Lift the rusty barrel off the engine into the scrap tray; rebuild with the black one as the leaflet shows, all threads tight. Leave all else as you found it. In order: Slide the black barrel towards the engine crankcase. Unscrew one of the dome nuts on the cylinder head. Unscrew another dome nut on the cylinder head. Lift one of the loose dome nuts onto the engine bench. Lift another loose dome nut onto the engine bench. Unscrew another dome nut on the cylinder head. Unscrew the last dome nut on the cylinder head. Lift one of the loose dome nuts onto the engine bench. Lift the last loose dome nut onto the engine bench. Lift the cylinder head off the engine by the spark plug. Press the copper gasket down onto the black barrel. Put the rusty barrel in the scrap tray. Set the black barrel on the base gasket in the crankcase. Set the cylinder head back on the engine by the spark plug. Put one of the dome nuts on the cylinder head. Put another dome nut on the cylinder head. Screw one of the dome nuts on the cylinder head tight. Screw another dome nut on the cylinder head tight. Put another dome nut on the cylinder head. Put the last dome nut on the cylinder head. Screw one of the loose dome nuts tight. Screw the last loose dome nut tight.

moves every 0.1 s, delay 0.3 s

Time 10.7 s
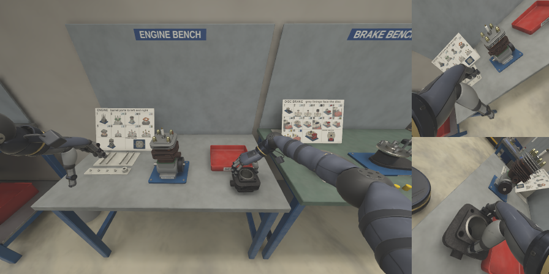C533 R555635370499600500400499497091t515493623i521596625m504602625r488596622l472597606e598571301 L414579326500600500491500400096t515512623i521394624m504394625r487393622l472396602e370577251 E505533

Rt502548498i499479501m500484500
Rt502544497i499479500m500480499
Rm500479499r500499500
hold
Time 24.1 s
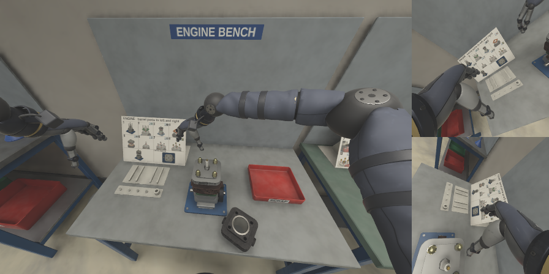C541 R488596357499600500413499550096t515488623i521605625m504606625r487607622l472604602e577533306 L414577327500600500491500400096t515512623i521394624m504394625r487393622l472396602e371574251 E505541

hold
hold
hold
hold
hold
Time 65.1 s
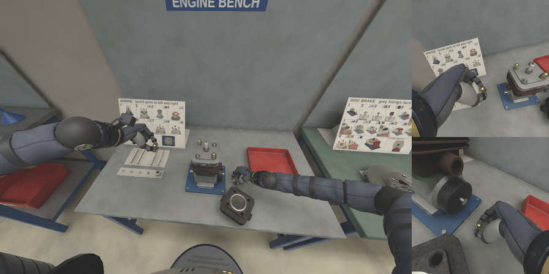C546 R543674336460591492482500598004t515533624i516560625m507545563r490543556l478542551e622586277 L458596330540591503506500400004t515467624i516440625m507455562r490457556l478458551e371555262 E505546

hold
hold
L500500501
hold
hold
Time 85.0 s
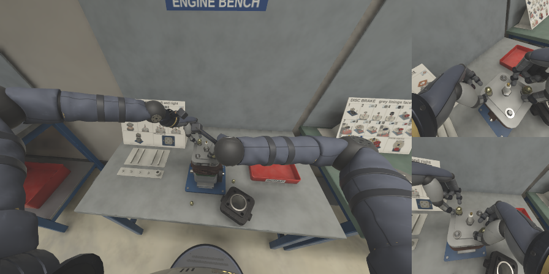C546 R512610336464591519548500588013t515527624i516567625m506544574r490541566l479539560e598571302 L496610354535591481451500413014t515474625i515433626m506457574r490460566l479461559e403538304 E505546

R501500489t495509498e496498503 L503499488t512491499e495496496
R489500500t499504499 L489500500t504496500e492497494
R484500506t501500500 L484501506t499500500
R488500504 L488501504
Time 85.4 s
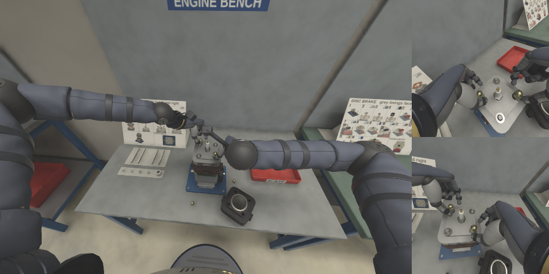C546 R519610332464591520548500588016t515524625i516567625m506544574r490541566l479539560e604572298 L503610350536591480451500413016t513476625i515433626m506457574r490460566l479461559e407536306 E505546

hold
hold
L504499499
hold
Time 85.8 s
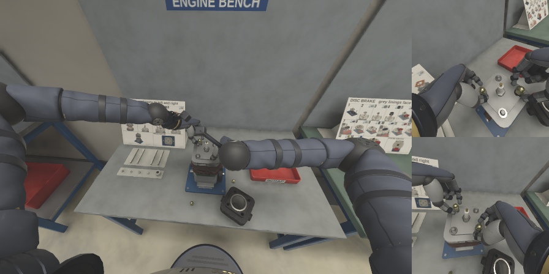C546 R514610332464591519548500588013t515527624i516567625m506544574r490541566l479539560e600571301 L498610351536591481452500413013t516473624i515433626m506457574r490460566l479461559e404536304 E505546

hold
R498500500
hold
hold
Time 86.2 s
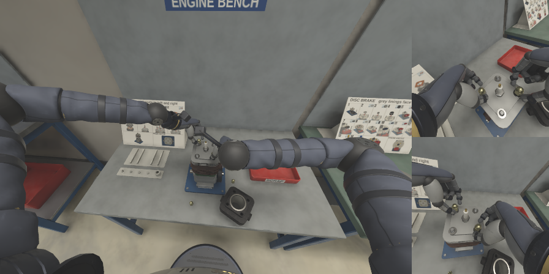C546 R514610332464591519548500588013t515527624i516567625m506544574r490541566l479539560e599571301 L498610351535591480451500413013t515473624i515433626m506457574r490460566l479461559e403536304 E505546

hold
hold
R505500496 L504500496
R510500492 L508501492
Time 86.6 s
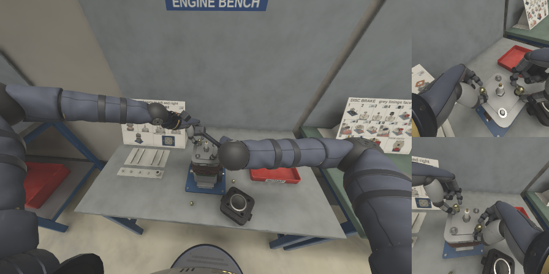C546 R514610332464591519548500588013t515527624i516567625m506544574r490541566l479539560e599571301 L498610351535591480451500413013t515473624i515433626m506457574r490460566l479461559e403536304 E505546

R504500488 L502500489
R492500488 L490500489
R481500497 L479500500e483508489
R476500508 L477500512e485510491
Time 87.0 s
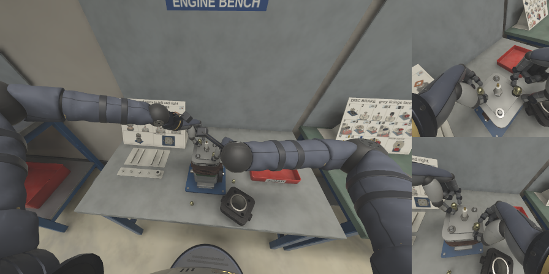C546 R516610331464591519548500588013t515527624i516567625m506544574r490541566l479539560e602572300 L500610349536591480452500413013t515473624i515433626m506457574r490460566l479461559e404536304 E505546

R484500515 L486501520i500505499
R497500514i501492499 L503500520i500505499
R512500505i500498500 L520499512i500501500
R518500496e515496494 L528499501
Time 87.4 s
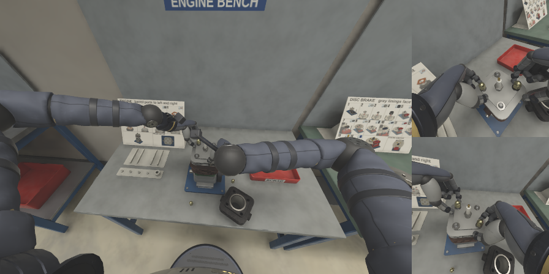C546 R510610330464591520548500587016t515527624i515573626m506544574r490541566l479539560e594573303 L493610349535592481451500413015t515473624i515429626m506457574r490460566l479461559e398538301 E505546

R512499495i499501500 L524499490
R504499498 L517500481
L504501479t514491500e497495497
L489500484
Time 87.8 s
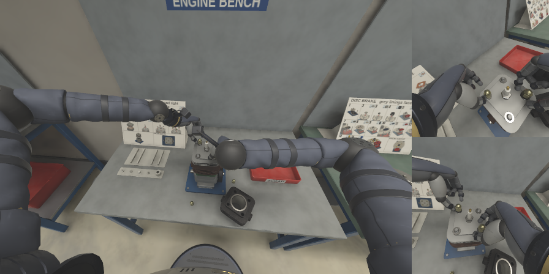C546 R513610332464591519548501588013t515527624i516566625m506544574r490541566l479539560e598572301 L499610354535592480451500413017t508477624i515433626m506457574r490460566l479461559e404539305 E505546

L477499494t501499500
L473500505t499501500
R498500500 L483501515t498501500
L496501517i500508498
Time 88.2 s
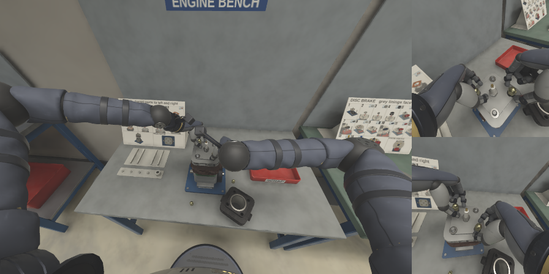C546 R514610332464591519548501588013t515527624i515567625m506544574r490541566l479539560e599571301 L500610347535592481451500413012t517472624i515433626m506457574r490460566l479461559e402537304 E505546

L509500507i500503499e510497507
R501500500 L515500497e510494506
L511499495e507496504
hold
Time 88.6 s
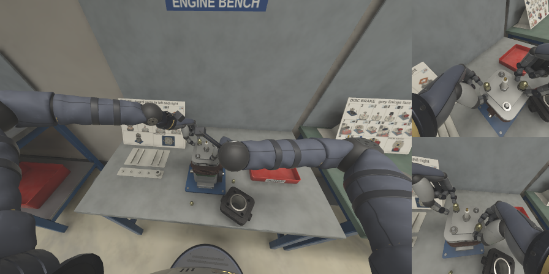C546 R514610332464591519548500588013t515527624i515567625m506544574r490541566l479539560e600571301 L494610351536591480451500413013t515473624i515433626m506457574r490460566l479461559e400538302 E505546

hold
hold
hold
hold
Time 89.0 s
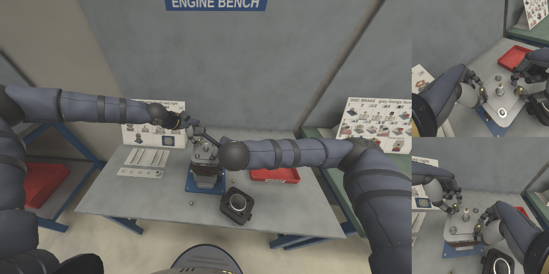C546 R513610332464591519548500588013t515527624i515567625m506544574r490541566l479539560e599571301 L498610351535592481451500413013t515473624i515434625m506457574r490460566l479461559e402537304 E505546

R502499499 L501500499
R502499499 L501500499
R501500500
hold
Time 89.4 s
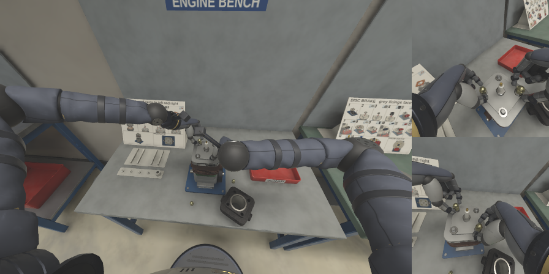C546 R514610332464591519548500588013t515527624i515567625m506544574r490541566l479539560e599571301 L498610351535591480451500413013t515473624i515434625m506457574r490460566l479461559e403537304 E505546

hold
hold
R500500500500498500500t500505500i500495500 L500499500500499500500t500496500i500504500
R500500500500496500500 L500499500500497500500
Ri501495500 Li500504500
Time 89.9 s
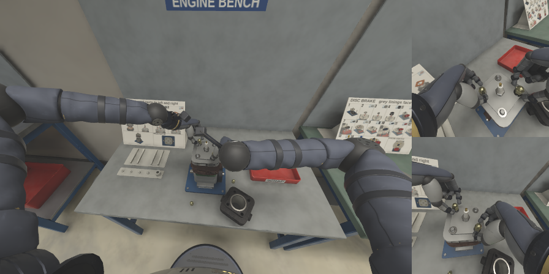C546 R514610332464591519548500588013t515527624i515567625m506544574r490541566l479539560e600571301 L498610350536591480452500413013t515473624i515434625m506457574r490460566l479461559e403537304 E505546

Rt500499500i501495500 Lt500501500i500504500
Rt500503499i500496499l500500499 Li500504500
R500499501500498500500t501508497i501492497m500500497r500500498l501501498 L500500500500499500500t500498500i500501500
R501499501500492500500t501514496i502488495r500500497l501500497 L500501499500492500500t501492498i501505498m500500499r500500499l500500499
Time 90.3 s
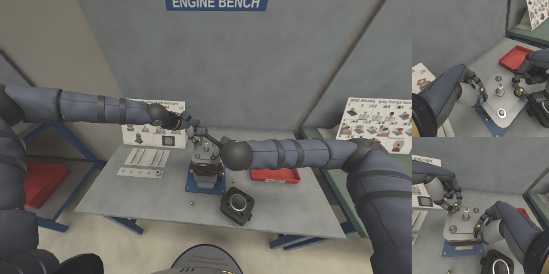C546 R514610332463591518545500589007t515531624i516562625m506544574r490541566l479539560e601571300 L498610350536591481454500411008t515470624i516437625m506457574r490460566l479461559e403536304 E505546

R501499501500484500500m500500497l501501497 L500500498500484500500t501486497i502510497m500500497r500500497l500500497
R501499501500477500500t501514496m500500497r500500497 L500500498500476500500t501485496i502512496
R501499502500471501500m500500497r500500497l500500498e529490482 L500500498500470500500m500500497r500500497
R501500502500468501500m500500497l500500498 L500499498500468500500i501512495m500500497r500500497l501499498
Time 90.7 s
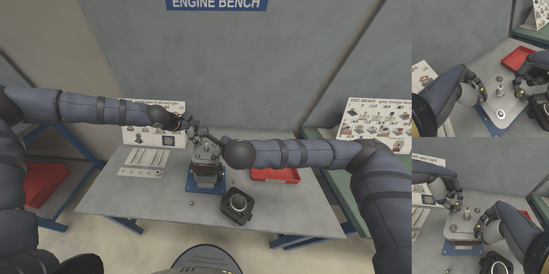C546 R514610332462591514537501593005t515531624i516559624m506544572r490541563l479539557e603571299 L498610350537591484461500408006t515469624i516441625m506457574r490460566l479461559e403537304 E505546

R501500502500468501500t501512496m500500497r500500497l500500498 L501499498500468500500t503487496m500500497l501499498e518507513
R501499502500469501500 L501499498500469500500m500500497r500500497l501499498
R501499502500472500500t500512496m500500497r500501497l500501498 L501499498500471500500i502512496m500500497r500500497l500500498e525499515
R500499502501478500500 L501500498500477500500
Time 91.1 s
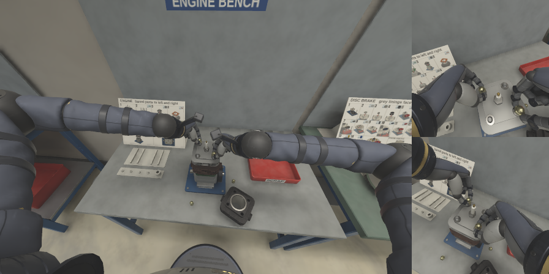C546 R514610332460591497494501600004t516532624i516559625m506544568r490540560l479540555e614567293 L498610350541591502505500400004t514468624i516441625m506456570r490460562l479460556e403542306 E505546

R500499501500484501500i502488496m500500497l500501498 L501500498500484500500m500500497r500499497l500500498
R501498501500491501500r499501499 L501500499500491501500
R501497500 L500499500m500500497l500499498
R501494500 L500495499
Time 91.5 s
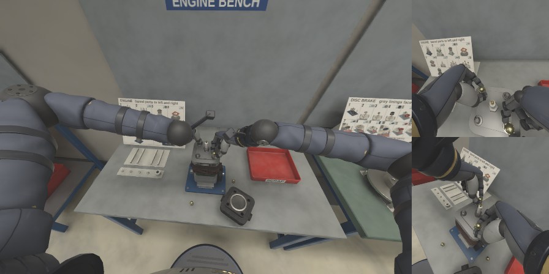C546 R514610332464591482457500590004t516533624i516560625m506544565r490541557l479541552e618563290 L498610350537591517542500409004t515468624i516441625m506456567r490460559l479460553e413543311 E505546

R500490500m500501499r500501499l500501499e500491501 L500491499m500499498r499499499
R500485500 L501487499
R500483500 L500486499
R500491499t501509498i501493498 L500491500
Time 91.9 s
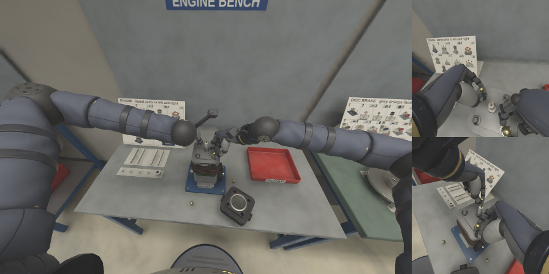C546 R514609332464591481453500588004t515533624i516560625m506544563r490542557l478541551e618562289 L498608350536591519547500412004t516468624i516441625m506456564r490459557l479459551e416543312 E505546

Rt501502500i500499500
R500500500t501504499i500497499m500500501l500500501 L500500500
Rt499494502i498507502m500498512r500498510l501497509
Rt500499501i500501501m500498510r500498509l501497508
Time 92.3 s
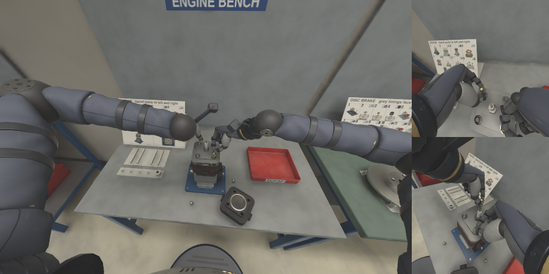C546 R514604333464591481453500588000t516540622i517552623m506545563r490543556l478542551e618558290 L498604350536591519547500412005t516468624i516441625m506455563r490458556l478459551e415540312 E505546

Rt500494502i499507502m500500509r500498508l501498507
Rt500498501i499503501m500500502r500500502l500500502
Rt500495501i499505501m500500501r500500501
Rt500493501i499507501
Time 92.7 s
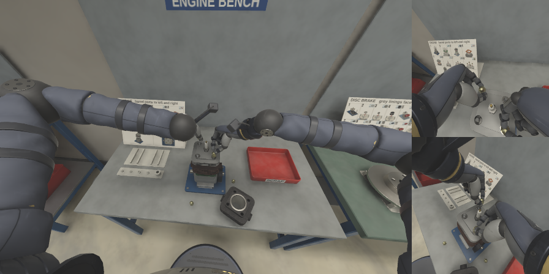C546 R514603333464591481453500588000t515538623i517555624m507543572r490540564l479539558e618558290 L498604350536591519547500412005t516468624i516441625m506455563r490458556l478459551e415540312 E505546

Rt500491500i499508500
Rt500493500
hold
hold
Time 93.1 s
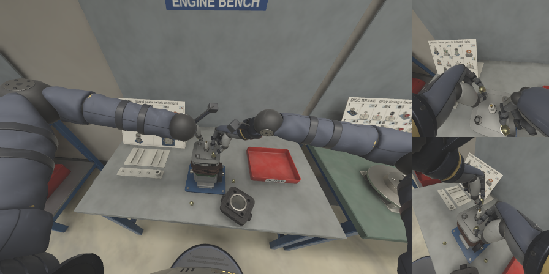C546 R514604333464591481453500588006t515531624i515562625m507543574r490540566l478539559e618558290 L498604350536591519547500412005t516468624i516441625m506455563r490458556l478459551e415540312 E505546

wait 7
R499499500
hold
R499500500
hold
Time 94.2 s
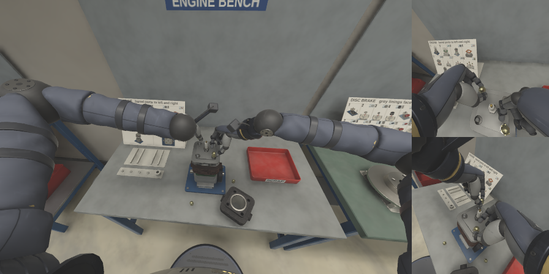C546 R514604333464591481453500588014t515526624i515567625m507543574r490540566l478539559e618558290 L498604350536591519547500412005t516468624i516441625m506455563r490458556l478459551e415540312 E505546

hold
R500501499500511500500
R500503497500523500500
R500503497500527500500
R500502498500527500500 Lt500487496r500499499l500499500
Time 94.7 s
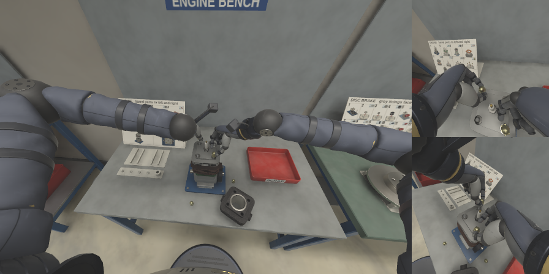C546 R514603333464591481453500588014t515526624i515567625m507543574r490540566l478539559e618558290 L498604350536591519547500412005t516468624i516441625m506455563r490458556l478459551e415540312 E505546

R499503498500527499500
R499503498500527499500e479505516
R499502498500527500500
R499502498500527500500
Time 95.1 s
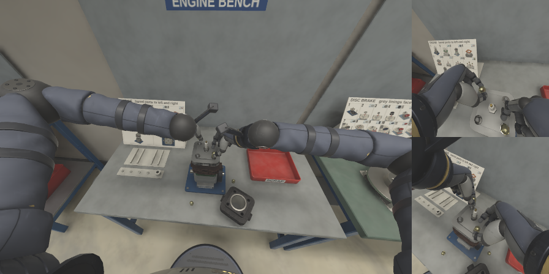C546 R514605332459591495489500599014t515526624i515567625m507543574r490540566l478539559e616561292 L498604350536591519547500412005t515468624i516441625m506455563r490458556l478459551e415540312 E505546

R499503497500527500500
R498504497500526499500e468504518
R498508498500519499500e473504513
R499512499500511499500e484508506
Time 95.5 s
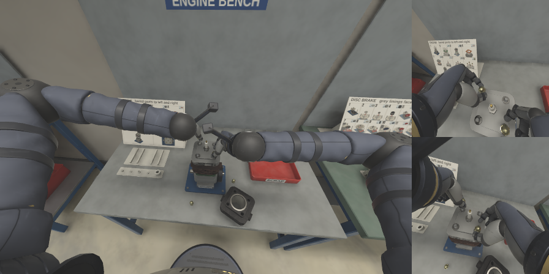C546 R514605332460591512530500596014t515526624i515567625m507543574r490540566l478539559e606564298 L498603350536591519547500412004t514468624i516441625m506455563r490457556l478458551e415540312 E505546

R501509500499506499500
hold
R500500499500500500500
Lt502487496
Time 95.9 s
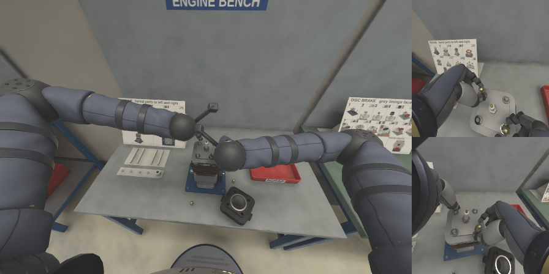C546 R514609332466591523556500583014t515526624i515567625m507543574r490540566l478539559e596567303 L498604350536591519547500412004t514468624i516441625m506455563r490457556l478458551e415540312 E505546

Rt500504500i500497500
R500500500
Rt500504500i500496500
Rt500504500i501496500
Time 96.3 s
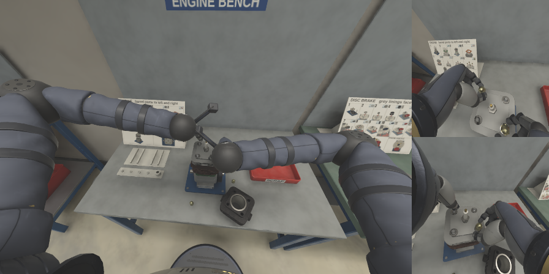C546 R513610332466591523557500582014t515526624i515567625m507543574r490540566l478539559e595568304 L498604350536591519547500412004t514468624i516441625m506455563r490457556l478458551e415540312 E505546

hold
Rt500503500i501496500
Rt500503500i500501500
Rt500504499i500496499
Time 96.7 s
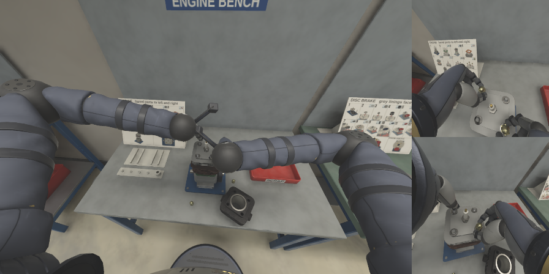C546 R513610332466591523557500582007t515531624i515563625m507543574r490540566l478539559e595568304 L498604350536591519547500412005t515468624i516441625m506455563r490457556l478458551e415540312 E505546

Rt501509497i501490497m500500497r500500497l501500498
Rt501512496i502486495
Rm500500497r500500497l501500497
Rt501513496i502486495m500500497r500500497
Ri502487496m500500497l501500498
Rm500500497r500500497l500500498
R500500500500498500500m500500497l500500498
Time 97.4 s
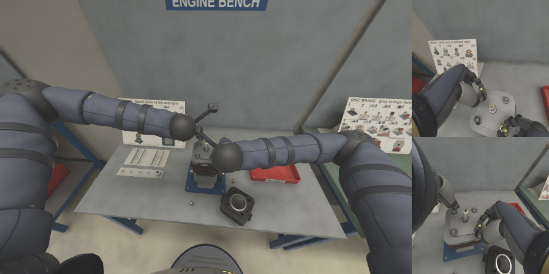C546 R513610332466591523557500582003t515534624i516560625m507543571r490540563l479539557e595568304 L498604350536591519547500412005t515468624i516441625m506455563r490457556l478458551e415540312 E505546

R500500500500491500500m500500497r500501497l500500498
R501500501500482500500
R501500502500473500500m500500497r500501498l500501498
R501500502500467500500e538490479 Lt503487496
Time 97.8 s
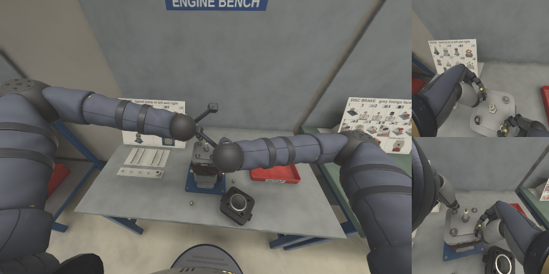C546 R513610332466591522555500584003t515534624i516561625m507544567r490540560l479539554e595568304 L498604350536591519547500412005t515468624i516441625m506455563r490457556l478458551e415540312 E505546

R501500503500464500500
R500500503500463500500m500501499r499501499l500501499
R500500503500465501500e520485485
R500500503500468501500
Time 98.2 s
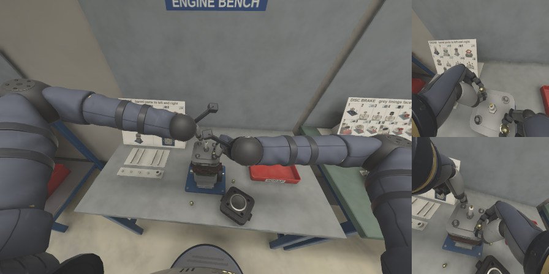C546 R513610332460592506515500599003t516534624i516560625m507544564r490541557l479540552e608565297 L498604350536591519547500412005t515468624i516441625m506455563r490457556l478458551e415540312 E505546

R500500502500474501500r500501499l500501499
R499499502500482501500
R499498501500490500500
R500498501
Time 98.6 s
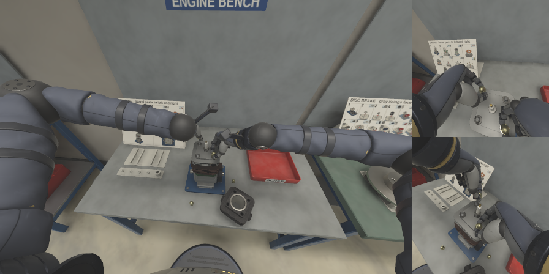C546 R513610332462591486464500593004t516534624i516560625m507544563r490542557l478541551e617559291 L498604350536591519547500412005t516468624i516441625m506455563r490457556l478458551e415540312 E505546

R500495501
R500492500
R500488499
R500485500 Lt500487496
